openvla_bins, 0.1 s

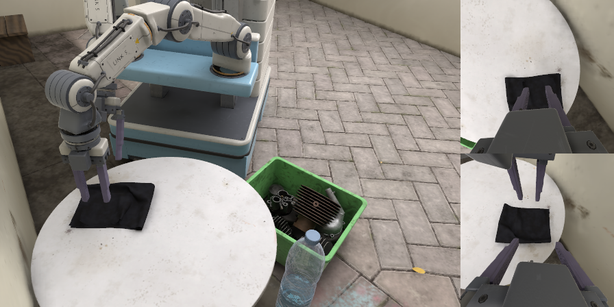R -316 1 848, -6 99 10, -100 -6 0, 78. L -290 91 753, -4 82 57, -100 -4 -2, 34. Camera 960, 4 -78 -62

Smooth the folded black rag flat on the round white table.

128 128 128 128 128 128 248 134 133 133 131 126 125 106
